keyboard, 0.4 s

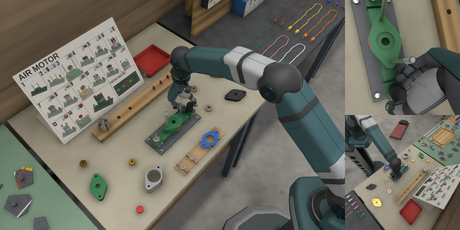R 62 900 677, 60 80 -8, -79 60 10, 38, tips 15 20 124, 22 73 125, 4 73 125. Base. Camera 964, 0 82 58, 100 0 0

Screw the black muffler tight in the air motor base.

> f1 s1 q9 x20 thumb 0 -2 0 index -1 -1 0 middle 0 -4 0
